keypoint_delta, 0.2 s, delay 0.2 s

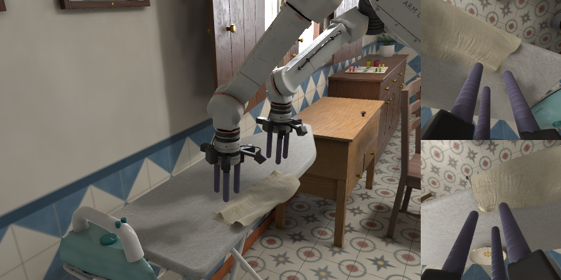R 190 456 1068, -6 100 4, -9 3 -100, 45. L 14 455 849, -6 100 4, -9 4 -100, 45. Camera 1411, -2 34 94, 100 7 0

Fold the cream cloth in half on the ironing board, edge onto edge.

R502498498 L503498499
